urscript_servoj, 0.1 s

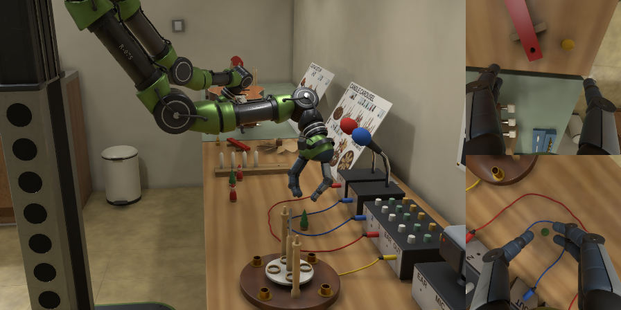R joints -11 26 68 -45 -85 -137, 607 -237 103, -28 -32 -90, -75 66 0, 29, tips 0 -24 146, 12 22 147, -12 23 147. L joints 41 32 54 -28 -115 -46, 442 593 50, 0 0 -100, -100 0 0, 126, tips 0 75 145, 12 -74 147, -12 -74 147. Torso joints 676. Base. Camera 355 -1336 576, 6 95 -31, 100 -7 -2
servoj([-0.1857, 0.4566, 1.1910, -0.7872, -1.4847, -2.3948]) # right
rq_move(195) # right
set_thumb([0.000, -0.024, 0.146]) # right
set_index([0.012, 0.022, 0.147]) # right
set_middle([-0.012, 0.023, 0.147]) # right
servoj([0.7127, 0.5575, 0.9360, -0.4818, -2.0105, -0.8044]) # left
rq_move(0) # left
set_thumb([0.000, 0.075, 0.145]) # left
set_index([0.012, -0.074, 0.147]) # left
set_middle([-0.012, -0.074, 0.147]) # left
set_torso([0.676])
set_base([0.000, 0.000, 0.0000])

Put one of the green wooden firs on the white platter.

servoj([-0.1858, 0.4566, 1.1350, -0.7897, -1.4396, -2.3504]) # right
set_thumb([0.000, -0.023, 0.146]) # right
